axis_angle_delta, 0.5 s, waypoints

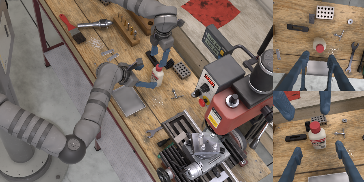R 652 -3 98, 67 37 -65, 49 -87 0, 90. L 695 28 190, 2 -2 -100, 44 -90 3, 50. Camera 454 -928 1543, 9 51 -86, 100 -5 8

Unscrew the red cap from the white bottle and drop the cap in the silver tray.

right position: 5.6 3.0 -5.6; rotation: 0.42 -0.45 -0.79 0.7; gripper: 7.8
left position: 0.0 0.0 0.0; rotation: 0.61 0.03 -0.79 0.2
